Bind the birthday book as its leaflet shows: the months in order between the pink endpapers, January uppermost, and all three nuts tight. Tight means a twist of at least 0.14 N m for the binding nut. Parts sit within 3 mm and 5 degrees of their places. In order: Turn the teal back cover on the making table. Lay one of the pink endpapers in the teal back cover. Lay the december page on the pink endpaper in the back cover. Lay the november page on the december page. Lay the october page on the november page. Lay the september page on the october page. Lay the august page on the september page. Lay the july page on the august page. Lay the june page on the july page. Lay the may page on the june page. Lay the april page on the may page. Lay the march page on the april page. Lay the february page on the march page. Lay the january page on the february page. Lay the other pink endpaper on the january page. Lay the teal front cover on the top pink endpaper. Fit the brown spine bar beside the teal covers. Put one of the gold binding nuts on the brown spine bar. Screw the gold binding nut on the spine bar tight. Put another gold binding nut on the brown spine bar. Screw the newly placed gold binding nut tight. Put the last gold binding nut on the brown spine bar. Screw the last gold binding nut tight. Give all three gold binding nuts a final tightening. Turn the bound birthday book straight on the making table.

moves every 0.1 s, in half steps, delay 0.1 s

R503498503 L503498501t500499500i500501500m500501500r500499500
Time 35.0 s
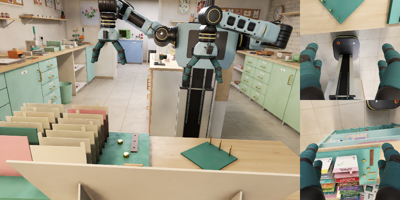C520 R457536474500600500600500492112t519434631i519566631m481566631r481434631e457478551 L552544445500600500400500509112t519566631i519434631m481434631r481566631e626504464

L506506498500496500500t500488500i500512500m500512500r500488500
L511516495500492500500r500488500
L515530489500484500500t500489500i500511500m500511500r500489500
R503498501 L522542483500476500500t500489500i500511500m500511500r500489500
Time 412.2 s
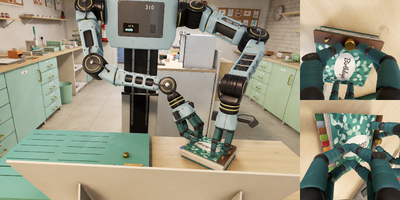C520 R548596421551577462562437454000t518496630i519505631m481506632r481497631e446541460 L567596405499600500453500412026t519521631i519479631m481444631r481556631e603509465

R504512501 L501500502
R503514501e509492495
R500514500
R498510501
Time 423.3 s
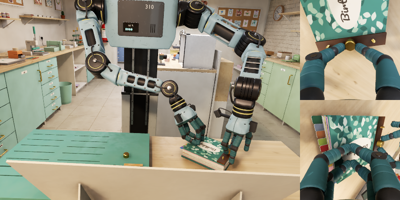C520 R550599420551577462562436454000t518496629i519505631m481506632r481497630e449540460 L576596399500600500572500569016t519515631i519484632m481444631r481556631e601513466

Li500507498
Lt500493497i500506497
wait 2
L494498500500514500500
L491498499500528500500
L488500495500546500500
L487500493500560500500
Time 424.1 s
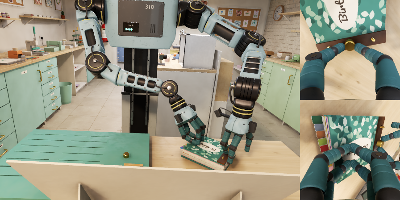C520 R550599420551577462562436454000t518496629i519505631m481506632r481497630e449540460 L576596399500600500578500562015t519515631i519484631m481444631r481556631e601513466

L484500495500578500500
L480498496500592500500
L479498498500600500500
L479500500500604500500
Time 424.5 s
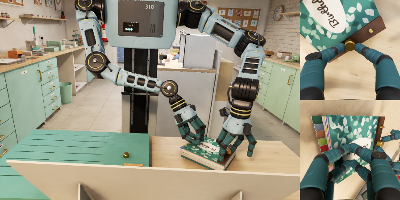C520 R550599420551577462562436454000t518496629i519505631m481506632r481497630e449540460 L574596398500600500595500530015t519515631i519484631m481444631r481556631e600513464

L480500502500604500500
L479498507500604500500
L480498510500604500500
L483498512500604500500
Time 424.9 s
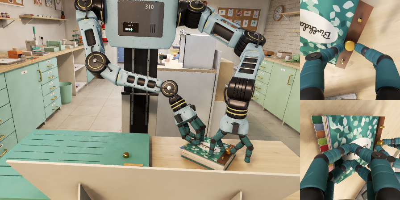C520 R550599420551577462562436454000t518496629i519505631m481506632r481497630e449540460 L571596398500600499594500465015t519515631i519484631m481444631r481556631e600513463

L485498513500604500500
L486498515500604500500
L489500518500604500500
L493500517500604500500
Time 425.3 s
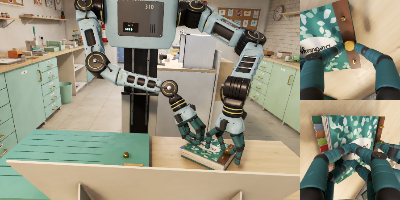C520 R550598420551577462562436454000t518497629i519506631m481506632r481497630e449540460 L568596400500600499557500418015t519515630i519484631m481444631r481556631e600512463

L495500518500604500500
L498498520500604500500
L502498520500602500500t500501501i500502500e511484503
L504498520500602500500t500503502i500503500
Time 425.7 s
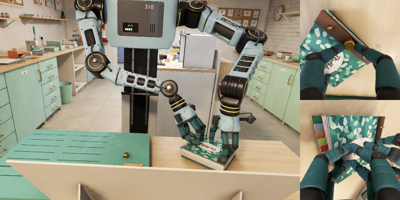C520 R550598420551577462562436454000t518497629i519506631m481506632r481497630e449540460 L567596402499600499501499400015t519514630i519483631m481444631r481556631e601511464

L508498518500602500500t500503502i500505499
L507500515500604500500i500507498
L509500514500604500500t500499499i500507497
L510498513500604500500t500498499i500508497
